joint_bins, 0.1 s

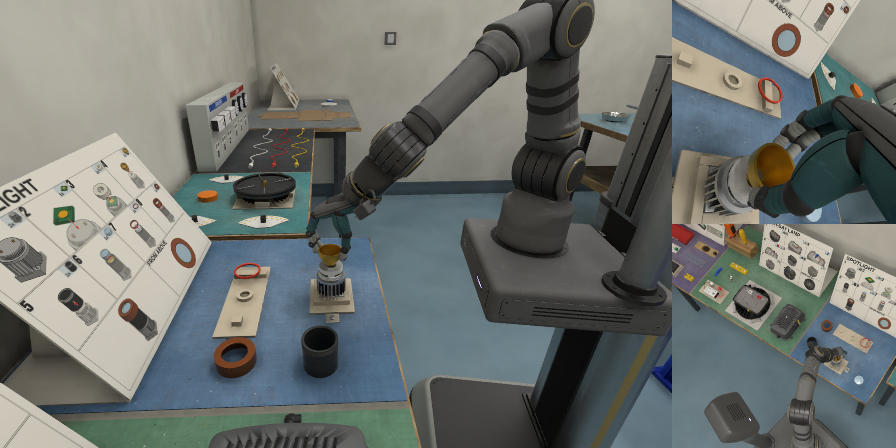R joints -42 15 -7 112 -47 43 92, 461 187 926, 1 0 -100, 92 -40 0, 38, tips 13 13 105, 18 64 106, 3 64 105. Torso joints 505. Base. Camera 377 730 1256, 12 -88 -45, -99 -13 0

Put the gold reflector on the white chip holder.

128 129 128 128 128 128 128 108 128 128 128 128 128 128 128 128 128 128 128 128 128
